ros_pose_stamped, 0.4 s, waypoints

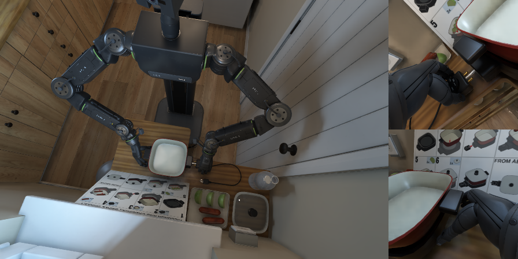R 456 -63 35, 1 67 -74, 100 -2 0, 81, tips 13 -11 103, 17 84 106, 3 89 105, -10 90 102, -24 88 86. L 458 214 29, 0 0 -100, -100 6 0, 39, tips 14 -11 105, 18 -63 105, 3 -63 105, -11 -63 102, -24 -58 92. Base. Camera 581 132 1007, -30 1 -95, -15 99 6
right_pose: {position: {x: 0.4555, y: -0.0634, z: 0.0353}, orientation: {x: -0.667, y: -0.654, z: -0.254, w: 0.251}}
right_gripper: {position: 0.0806}
right_thumb: {thumb_x: 0.0126, thumb_y: -0.0105, thumb_z: 0.1032}
right_index: {index_x: 0.0171, index_y: 0.0835, index_z: 0.1058}
right_middle: {middle_x: 0.0034, middle_y: 0.0892, middle_z: 0.1054}
right_ring: {ring_x: -0.0102, ring_y: 0.0904, ring_z: 0.1023}
right_little: {little_x: -0.0237, little_y: 0.0879, little_z: 0.0857}
left_pose: {position: {x: 0.4584, y: 0.2139, z: 0.0295}, orientation: {x: 0.685, y: -0.729, z: -0.002, w: 0.002}}
left_gripper: {position: 0.0394}
left_thumb: {thumb_x: 0.0144, thumb_y: -0.0112, thumb_z: 0.1046}
left_index: {index_x: 0.0181, index_y: -0.0634, index_z: 0.1054}
left_middle: {middle_x: 0.0027, middle_y: -0.0630, middle_z: 0.1054}
left_ring: {ring_x: -0.0107, ring_y: -0.0625, ring_z: 0.1019}
left_little: {little_x: -0.0236, little_y: -0.0584, little_z: 0.0919}
base: {forward: 0.0000, left: 0.0000, turn_left: 0.000}

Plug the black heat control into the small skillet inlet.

right_pose: {position: {x: 0.4543, y: -0.0622, z: 0.0345}, orientation: {x: -0.665, y: -0.656, z: -0.253, w: 0.252}}
right_thumb: {thumb_x: 0.0127, thumb_y: -0.0105, thumb_z: 0.1033}
right_index: {index_x: 0.0191, index_y: 0.0785, index_z: 0.1068}
right_middle: {middle_x: 0.0034, middle_y: 0.0893, middle_z: 0.1054}
right_little: {little_x: -0.0231, little_y: 0.0873, little_z: 0.0856}
left_pose: {position: {x: 0.4581, y: 0.2088, z: 0.0295}, orientation: {x: 0.682, y: -0.731, z: 0.002, w: 0.004}}
left_gripper: {position: 0.0248}
left_thumb: {thumb_x: 0.0197, thumb_y: -0.0575, thumb_z: 0.0843}
left_index: {index_x: 0.0169, index_y: -0.0364, index_z: 0.0963}
left_middle: {middle_x: 0.0030, middle_y: -0.0494, middle_z: 0.1012}
left_ring: {ring_x: -0.0102, ring_y: -0.0563, ring_z: 0.1004}
left_little: {little_x: -0.0235, little_y: -0.0582, little_z: 0.0918}
base: {forward: 0.0002, left: 0.0000, turn_left: 0.000}
